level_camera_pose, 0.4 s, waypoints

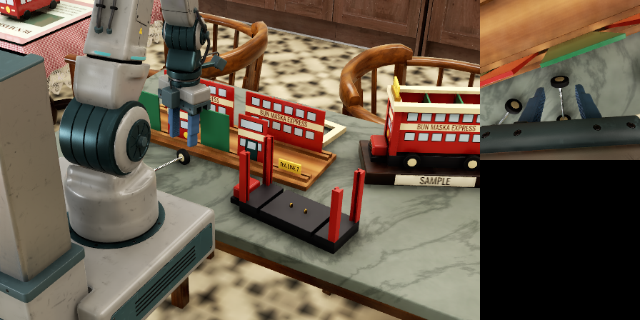R -114 706 1268, -5 100 -4, 70 0 -72, 46. Base. Camera 774, 0 52 86, 100 -1 0
R472676567495600496570500428046 B500500500

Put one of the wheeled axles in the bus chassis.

R472687568500600500570500428046
